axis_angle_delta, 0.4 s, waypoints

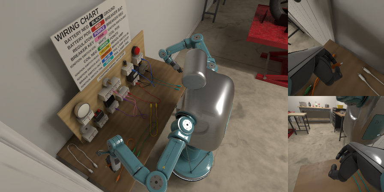R 331 -390 919, -27 -51 -82, -82 57 -8, 11, tips 18 29 106, 18 66 107, 6 44 74. L 400 554 912, 61 13 -79, 76 -38 53, 1, tips 18 -35 106, 18 -58 108, 6 -44 63. Base. Camera 15 678 1927, 35 -52 -78, -87 -49 -6

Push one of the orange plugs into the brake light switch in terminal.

right gripper: 1.1; thumb: 0.0 0.0 0.0; index: 0.0 0.0 0.0; middle: -0.1 -0.1 0.0
left position: 1.2 -3.7 4.5; rotation: -0.37 -0.59 -0.72 27.3; gripper: 0.0; thumb: 0.0 -0.3 -0.1; index: 0.0 0.3 -0.2; middle: 0.0 0.0 0.0
